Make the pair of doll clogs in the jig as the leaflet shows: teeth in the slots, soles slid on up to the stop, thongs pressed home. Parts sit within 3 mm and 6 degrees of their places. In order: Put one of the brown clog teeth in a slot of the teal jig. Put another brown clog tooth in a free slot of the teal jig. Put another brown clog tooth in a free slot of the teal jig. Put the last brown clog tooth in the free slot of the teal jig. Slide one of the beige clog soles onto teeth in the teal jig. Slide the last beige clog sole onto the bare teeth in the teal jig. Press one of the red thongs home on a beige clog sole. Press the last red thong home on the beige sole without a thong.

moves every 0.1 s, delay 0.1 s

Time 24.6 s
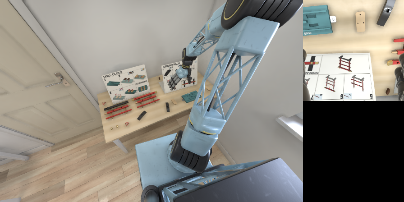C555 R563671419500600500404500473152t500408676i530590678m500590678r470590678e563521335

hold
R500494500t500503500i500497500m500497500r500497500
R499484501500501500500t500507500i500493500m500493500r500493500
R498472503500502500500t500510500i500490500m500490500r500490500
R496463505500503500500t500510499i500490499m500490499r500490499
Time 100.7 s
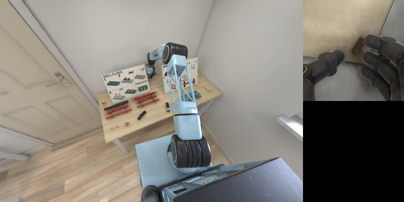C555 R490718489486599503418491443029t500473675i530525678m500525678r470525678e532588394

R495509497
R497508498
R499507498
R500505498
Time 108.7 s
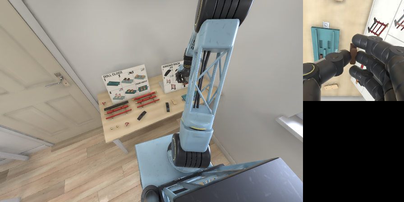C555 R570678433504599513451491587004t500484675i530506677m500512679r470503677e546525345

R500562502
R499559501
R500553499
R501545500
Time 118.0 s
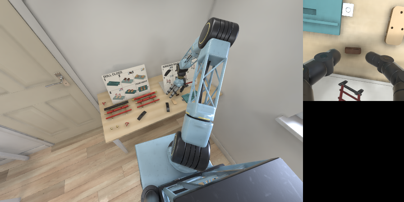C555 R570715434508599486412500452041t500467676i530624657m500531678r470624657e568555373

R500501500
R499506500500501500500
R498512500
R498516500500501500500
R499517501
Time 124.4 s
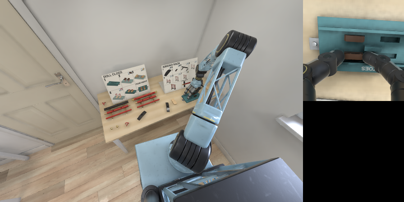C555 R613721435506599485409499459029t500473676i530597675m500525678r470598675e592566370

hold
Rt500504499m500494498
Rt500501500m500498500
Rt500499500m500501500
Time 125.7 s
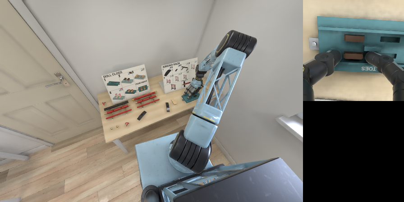C555 R613721435506599485409499459040t500468676i530597675m500531678r470598675e592566370

R501499500i500513493r500513492
Ri500510494r500510493
R500498500t500499500i500509493r500509493
R500495500r500507495
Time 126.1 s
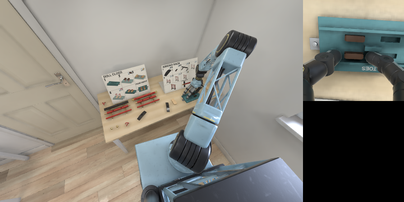C555 R613721435506599485409499459040t500468676i530613666m500531678r470613666e592566370

R499491501i500505496r500505497
R499485500i500505497r500504497
R499479500i500504497r500503497
R500474500i500503498r500502498
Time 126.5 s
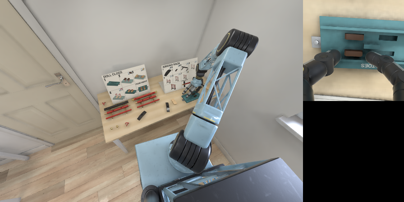C555 R613717435506599485409499459041t500467676i530621660m500531678r470622660e592564369

R501473500i500502498r500505496
R501477500
R500483500i500501499
R500491500
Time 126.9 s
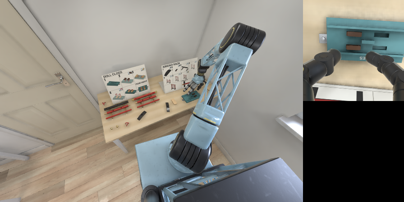C555 R613707435506599486409499458041t500467676i530624658m500531678r470623659e591557365

hold
hold
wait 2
R499500501
R498500501 B500500499
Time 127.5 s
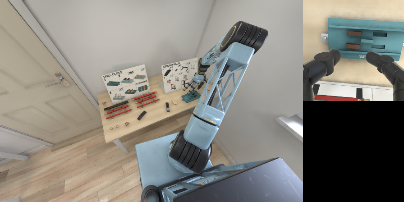C555 R613704435506599485409499459041t500467676i530625657m500531678r470625657e590556364

B500500498
R498500500 B500500497
R498500501 B500500496
R497500501500499500500 B500500495
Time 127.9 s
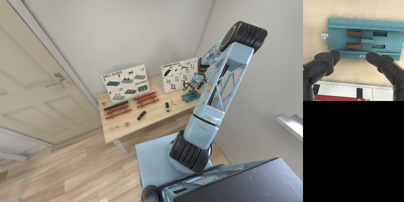C555 R613704435506599485409499459041t500467676i530625657m500531678r470625657e590556364

R496500502 B500500494
R495500502500499500500 B500500492
R493500502500499500500 B500500491
R492500502500499500500 B500500491
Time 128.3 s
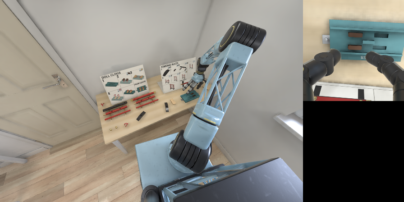C555 R611704436506599485409499458041t500467676i530625657m500531678r470625657e589556365

R490499504500498500500 B500500490
R489499504 B500500489
R488500504500498500500 B500500488
R486500505500498500500 B500500487
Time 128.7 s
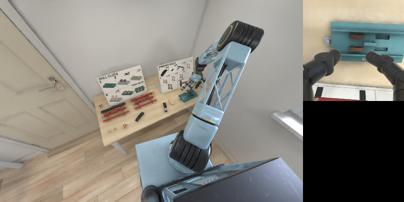C555 R607704438506599485410499456041t500467676i530625657m500531678r470625657e587556365

R485500505500498500500 B500500486
R485500505500497500500 B500500486
R484500505500497500500 B500500485
R482500505500497500500 B500500484
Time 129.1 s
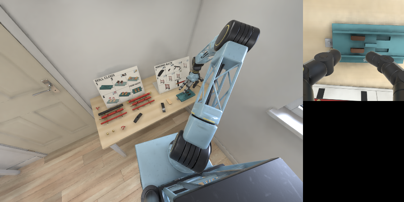C555 R601704440507599486412499453041t500467676i530625657m500531678r470625657e585556367

R482500505500497500500 B500500483
R481500505500497500500 B500500482
R480500505500497500500 B500500481
R478500506500497500500 B500500480
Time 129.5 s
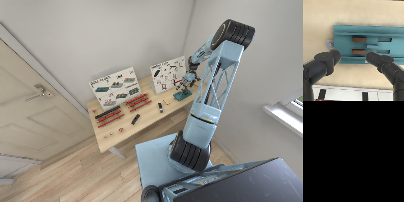C555 R594704442508599486414499449041t500467676i530625657m500531678r470625657e581556369

R477499506500497500500 B500500480
R475499506500496500500 B500500480
R474500505500496500500 B500500479
R474500505500496500500 B500500478
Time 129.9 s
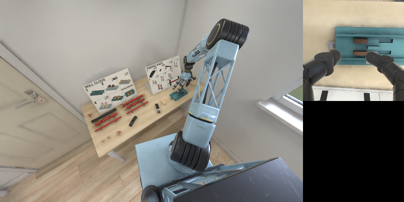C555 R584704444508599486417499445041t500467676i530625657m500531678r470625657e576556370

R474500505500496500500 B500500477
R473500504500496500500 B500500477
R472500504500495500500 B500500477
R471500504500495500500 B500500476
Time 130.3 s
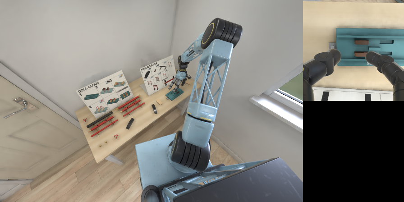C555 R573704446509599487420499440041t500467676i530625657m500531678r470625657e571556372

R470500504500495501500 B500500475
R470500503500496501500 B500500475
R469499502500496500500 B500500475
R467499502500495500500 B500500475
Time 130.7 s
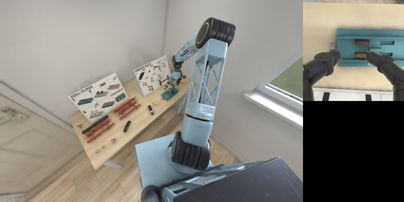C555 R561704448510599487425499434041t500467676i530625657m500531678r470625657e565556374

R467500502500495500500 B500500475
R468500501500495500500 B500500474
R468500500500495500500 B500500474
R468500500500495500500 B500500474
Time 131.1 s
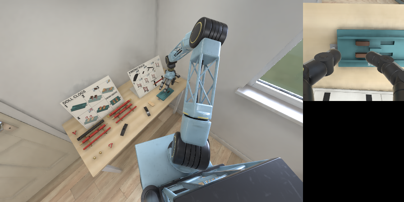C555 R547704449511599488429499429041t500467676i530625657m500531678r470625657e558556375

R467500499500495500500 B500500474
R466500499500495500500 B500500474
R466499498500495500500 B500500474
R467500497500495501500 B500500473
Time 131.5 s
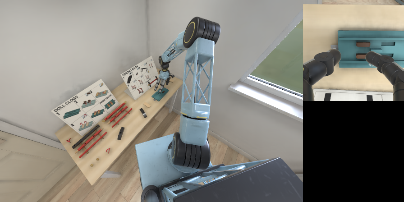C555 R533704448512599489435499424041t500467676i530625657m500531678r470625657e551556377

R467500496500495501500 B500500473
R468500496500495500500 B500500474
R465500495500494500500 B500500475
R466500495500495500500 B500500474
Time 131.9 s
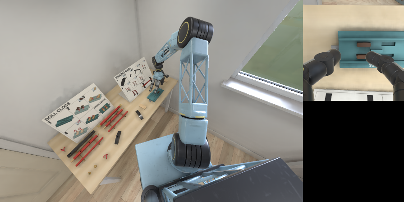C555 R519704447512599490441499419041t500467676i530625657m500531678r470625657e544556377

R467500494500495500500 B500500474
R468500494500495500500 B500500475
R467500493500495500500e480499499 B500500476
R469500492500495500500e480499498 B500500475
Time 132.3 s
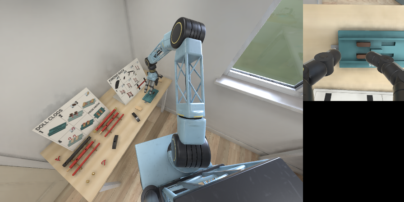C555 R505704445513599491447499415041t500467676i530625657m500531678r470625657e537556378

R470499492500495500500 B500500476
R470500492500495500500 B500500476
R470500491500495500500 B500500477
R471500490500496500500 B500500477
